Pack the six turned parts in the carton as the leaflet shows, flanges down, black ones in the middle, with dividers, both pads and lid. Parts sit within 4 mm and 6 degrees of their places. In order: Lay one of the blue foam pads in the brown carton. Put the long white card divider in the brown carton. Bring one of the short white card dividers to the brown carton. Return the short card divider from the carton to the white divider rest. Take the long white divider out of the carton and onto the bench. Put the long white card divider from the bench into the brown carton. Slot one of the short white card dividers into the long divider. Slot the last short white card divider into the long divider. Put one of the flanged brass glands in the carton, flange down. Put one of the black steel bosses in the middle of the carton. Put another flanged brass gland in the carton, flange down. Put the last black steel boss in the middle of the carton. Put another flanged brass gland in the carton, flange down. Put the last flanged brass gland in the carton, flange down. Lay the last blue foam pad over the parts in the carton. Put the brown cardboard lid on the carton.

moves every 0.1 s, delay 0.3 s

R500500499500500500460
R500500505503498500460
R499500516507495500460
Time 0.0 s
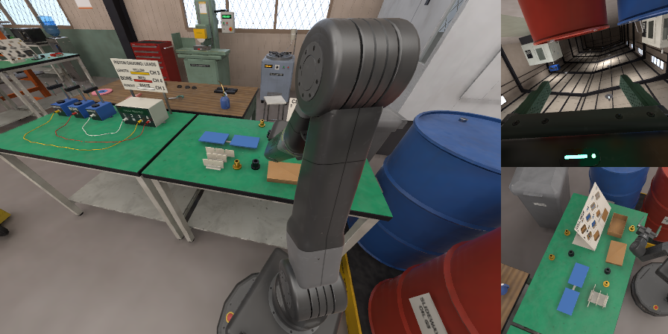C543 R581583349591507459541487590110e530516307

R497501528513491501500
R495502540518487501460
R493502548521485502460
R492503552522484502460
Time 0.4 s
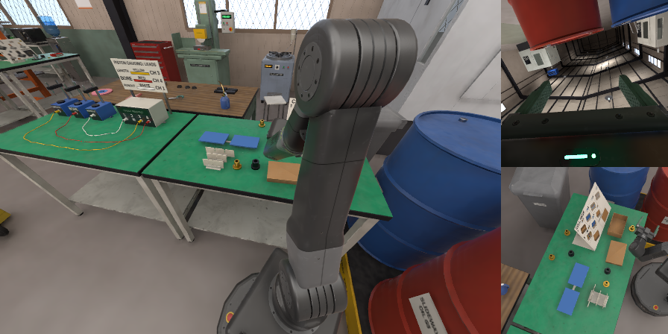C543 R580583356594511467534477591085e529517308

R488505553521483503472
R482508554520482504500
R475512552518481505500
R469517548515480506500
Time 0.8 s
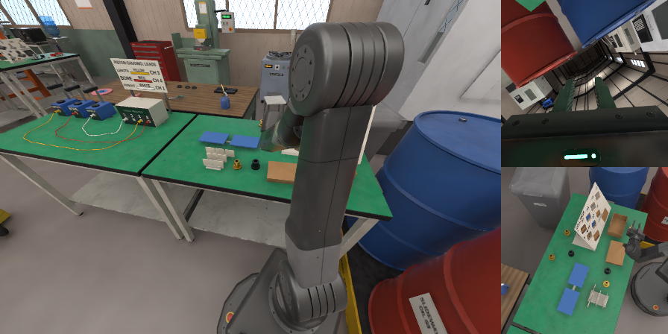C543 R576585379598520495515450585026e528518311

R465521543513480507500
R463522540511480508500
R461524538510481509500
R460525536509482511500
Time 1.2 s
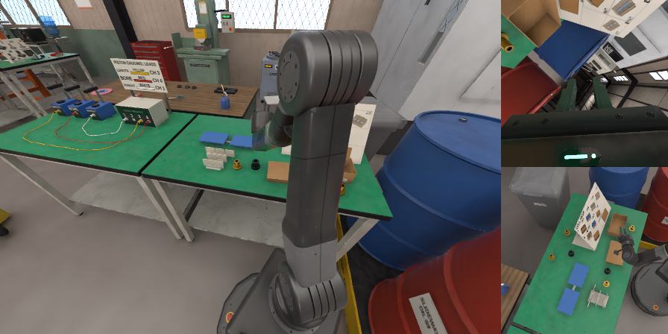C543 R561593403591527532496430571026e524520315

R459526534508482512500
R458527532507483513500
R458529531506485513500
R458529530505485514500
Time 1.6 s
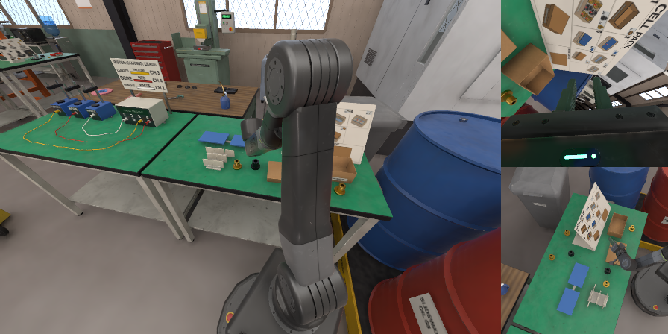C543 R545603417577533555491421560026e520523321

R458531528503486515500
R459532526501487515500
R459534524500488515500
R459536521499489516500
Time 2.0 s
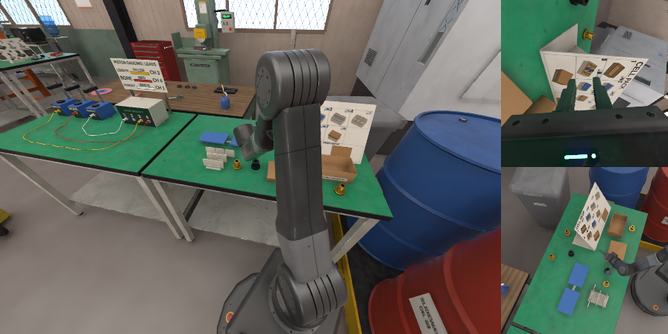C543 R524618432553543573497415553026e517527328

R460536519498489516500
R463535517498490515500
R471528513498493512500
R479519509498495508500
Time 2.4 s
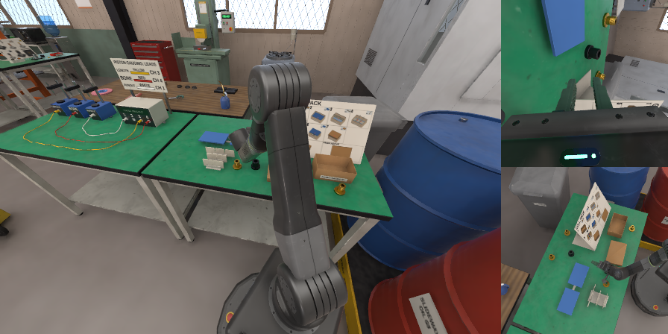C543 R508631440532553579506416554026e513534337

R488510504499496505500
hold
hold
hold
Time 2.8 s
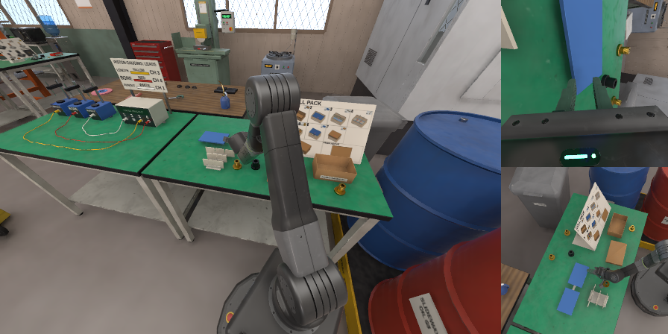C543 R498641445518558579513419557026e512539343

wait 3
R500498499
hold
hold
R501500499
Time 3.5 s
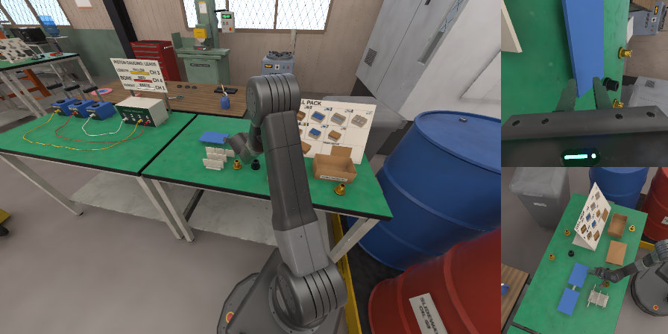C543 R498641445518558579513419557026e513539343

R501507501
R502514504499499500500
R502515508
R503511509
R503506509
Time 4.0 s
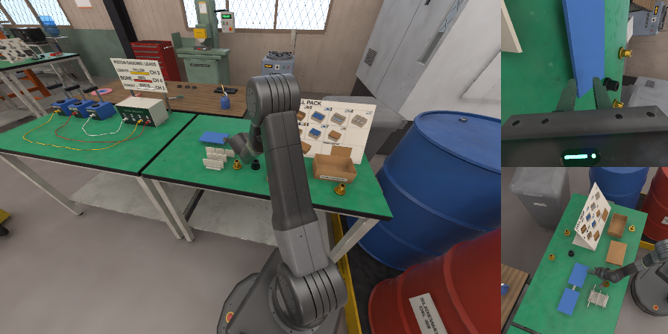C543 R498643446518559579512419557026e513541345

R502502508
R501500504
hold
hold
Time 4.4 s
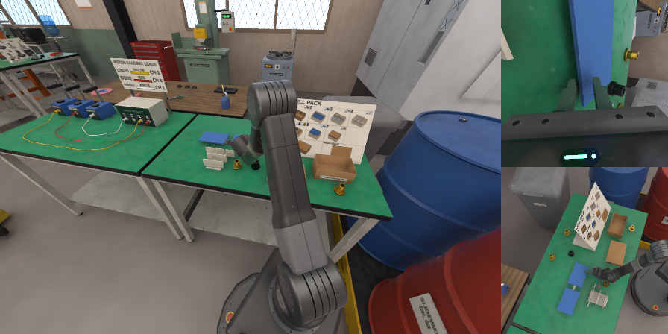C543 R499647450517559579512419558026e513545349

R500499499501500500474
hold
hold
hold
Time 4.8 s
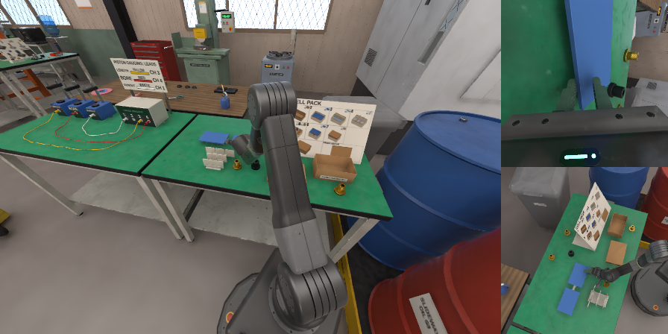C543 R499647451517559579512419557026e513545349

hold
hold
hold
hold
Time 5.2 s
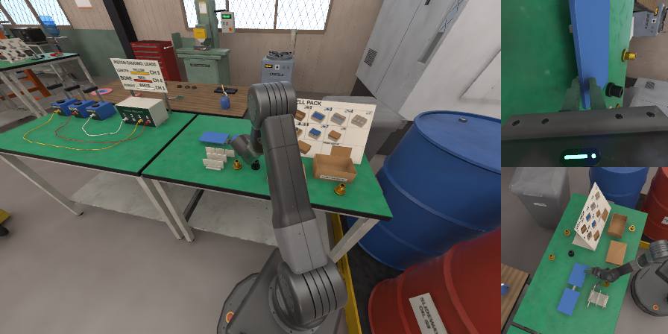C543 R499647451517558580512418556014e513545350

R501494499503500500500
R501485499509500498500
R501479499514500497500
R502475497516500496500
R509465493509501493500
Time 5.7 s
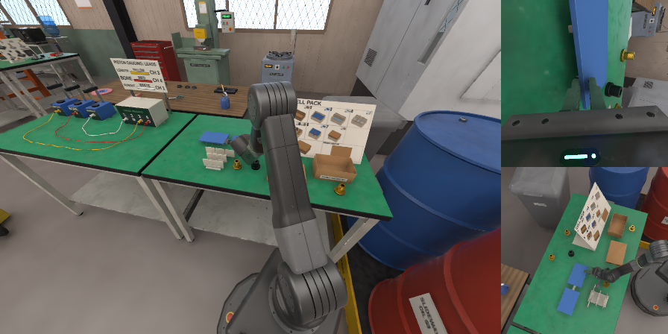C543 R499645451518553583511415552011e514544349

R517456489500503490500
R523455484491504491500
R525459480484502494500
R526464474482499498500
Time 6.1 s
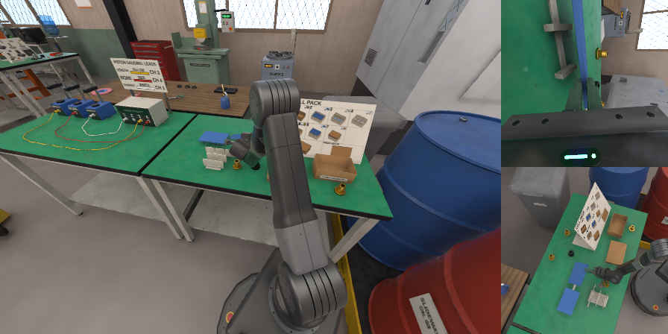C543 R502632450523537590504407538007e515538343

R527469469482496501500
R528478463484492503500
R528486459487490505500
R528491457491490505500
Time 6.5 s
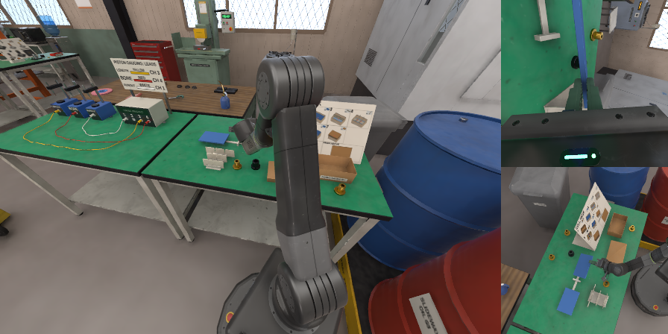C543 R515613439525558578497420560007e521524324

R527495456494490505500
R529497456498492505500
R529498457501493504500
R531498459503495503500
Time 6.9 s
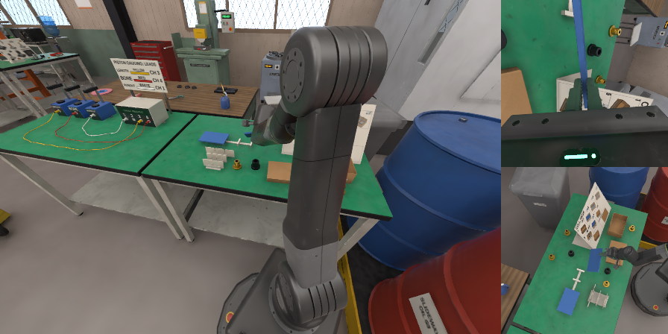C543 R527609420508570571492429570007e529516305

R534498461505497501500
R539498466506500500500
R544497473507502499500
R544497483507504498500
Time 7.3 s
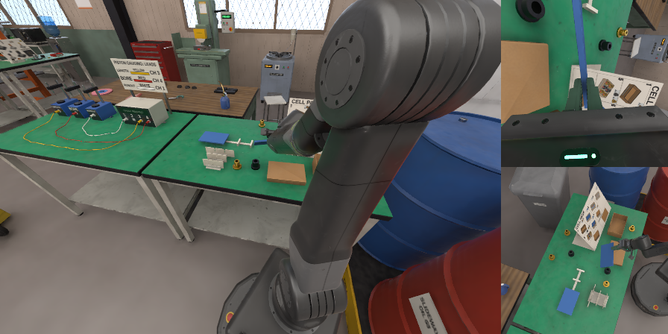C543 R539608405499567574490426567007e534512288

R541497491506506497500
R542496496506507497500
R548496499505507497500
R554498502505507497500
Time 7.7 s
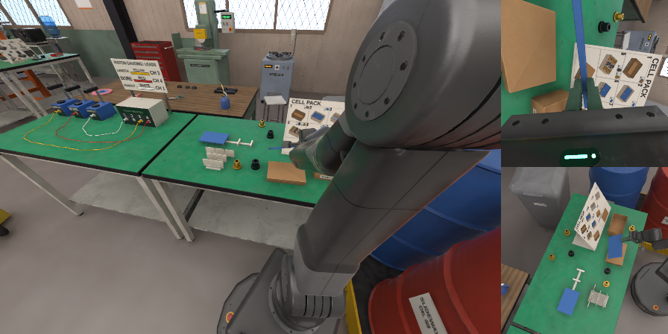C543 R559607394504559581492419559007e536512282

R556500503504507499500
R556502502502507502500
R554506499500506505500
R550511495498505507500
